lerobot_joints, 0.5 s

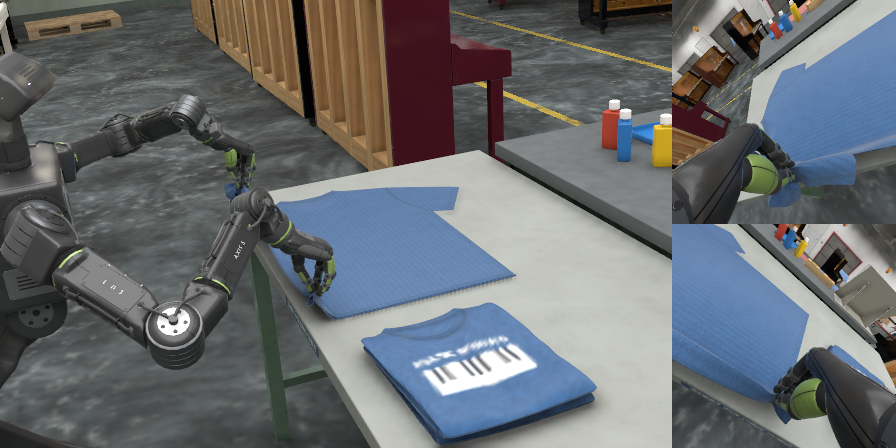R joints 52 47 -42 110 44 -89 44, 529 -239 864, 0 0 -100, 100 -2 0, 0, tips 12 39 125, 21 51 126, 2 52 126, -13 47 121, -27 49 109. L joints 82 52 -66 115 58 -96 67, 502 226 943, -1 0 -100, -98 -21 1, 0, tips 16 -38 125, 21 -52 126, 5 -51 126, -12 -47 122, -27 -49 110. Torso joints 311. Base. Camera 148 -1673 1611, 27 88 -39, 94 -33 -9
{"right_j1.pos": 52.4, "right_j2.pos": 46.6, "right_j3.pos": -41.7, "right_j4.pos": 109.9, "right_j5.pos": 43.9, "right_j6.pos": -88.6, "right_j7.pos": 43.6, "right_grip.pos": 0, "right_thumb_x.pos": 12.2, "right_thumb_y.pos": 39.1, "right_thumb_z.pos": 124.6, "right_index_x.pos": 20.9, "right_index_y.pos": 50.7, "right_index_z.pos": 125.7, "right_middle_x.pos": 2.3, "right_middle_y.pos": 51.5, "right_middle_z.pos": 125.8, "right_ring_x.pos": -12.5, "right_ring_y.pos": 46.8, "right_ring_z.pos": 121.2, "right_little_x.pos": -27.2, "right_little_y.pos": 48.7, "right_little_z.pos": 108.7, "left_j1.pos": 82.0, "left_j2.pos": 51.6, "left_j3.pos": -65.9, "left_j4.pos": 114.6, "left_j5.pos": 57.7, "left_j6.pos": -95.8, "left_j7.pos": 67.0, "left_grip.pos": 0, "left_thumb_x.pos": 15.6, "left_thumb_y.pos": -38.1, "left_thumb_z.pos": 125.3, "left_index_x.pos": 21.5, "left_index_y.pos": -51.5, "left_index_z.pos": 126.0, "left_middle_x.pos": 4.8, "left_middle_y.pos": -51.4, "left_middle_z.pos": 125.5, "left_ring_x.pos": -12.5, "left_ring_y.pos": -46.9, "left_ring_z.pos": 122.1, "left_little_x.pos": -27.2, "left_little_y.pos": -49.2, "left_little_z.pos": 109.7, "t1.pos": 310.9, "forward.pos": 0.0, "left.pos": 0.0, "turn_left.pos": 0.0}

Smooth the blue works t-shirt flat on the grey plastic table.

{"right_j1.pos": 54.3, "right_j2.pos": 45.8, "right_j3.pos": -41.8, "right_j4.pos": 108.5, "right_j5.pos": 44.5, "right_j6.pos": -89.3, "right_j7.pos": 42.8, "right_grip.pos": 1, "right_thumb_x.pos": 19.6, "right_thumb_y.pos": 74.4, "right_thumb_z.pos": 106.4, "right_index_x.pos": 19.0, "right_index_y.pos": 29.7, "right_index_z.pos": 115.7, "right_middle_x.pos": 4.9, "right_middle_y.pos": 42.0, "right_middle_z.pos": 120.0, "right_ring_x.pos": -12.5, "right_ring_y.pos": 46.6, "right_ring_z.pos": 121.1, "right_little_x.pos": -27.1, "right_little_y.pos": 48.7, "right_little_z.pos": 108.7, "left_j1.pos": 85.2, "left_j2.pos": 49.3, "left_j3.pos": -66.8, "left_j4.pos": 106.0, "left_j5.pos": 59.9, "left_j6.pos": -90.9, "left_j7.pos": 58.1, "left_grip.pos": 0, "left_thumb_x.pos": 19.6, "left_thumb_y.pos": -75.6, "left_thumb_z.pos": 106.2, "left_index_x.pos": 18.3, "left_index_y.pos": -30.3, "left_index_z.pos": 115.7, "left_middle_x.pos": 4.7, "left_middle_y.pos": -42.2, "left_middle_z.pos": 119.9, "left_ring_x.pos": -12.4, "left_ring_y.pos": -47.6, "left_ring_z.pos": 122.0, "left_little_x.pos": -27.1, "left_little_y.pos": -50.0, "left_little_z.pos": 109.6, "t1.pos": 306.1, "forward.pos": 0.0, "left.pos": 0.0, "turn_left.pos": 0.0}
